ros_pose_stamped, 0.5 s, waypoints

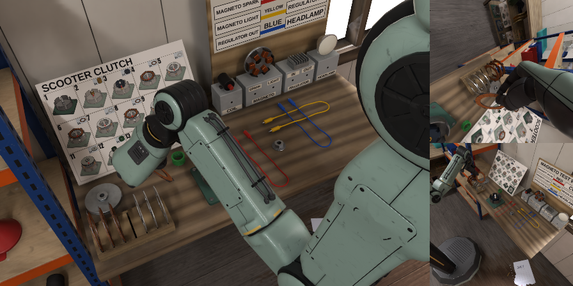R 558 38 223, 50 -34 -79, 14 94 -32, 0, tips 19 48 148, 23 65 150, 8 54 76, -14 51 68. Camera 29 248 856, 56 -41 -72, -64 -76 -6
pose: {position: {x: 0.5579, y: 0.0376, z: 0.2227}, orientation: {x: 0.022, y: 0.947, z: -0.176, w: 0.269}}
gripper: {position: 0.0000}
thumb: {thumb_x: 0.0188, thumb_y: 0.0485, thumb_z: 0.1479}
index: {index_x: 0.0230, index_y: 0.0647, index_z: 0.1503}
middle: {middle_x: 0.0081, middle_y: 0.0537, middle_z: 0.0761}
ring: {ring_x: -0.0136, ring_y: 0.0511, ring_z: 0.0676}

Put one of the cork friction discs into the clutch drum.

pose: {position: {x: 0.5454, y: -0.0420, z: 0.1970}, orientation: {x: -0.074, y: 0.898, z: -0.326, w: 0.284}}
thumb: {thumb_x: 0.0212, thumb_y: 0.0619, thumb_z: 0.1427}
index: {index_x: 0.0250, index_y: 0.0511, index_z: 0.1448}
middle: {middle_x: 0.0081, middle_y: 0.0533, middle_z: 0.0764}
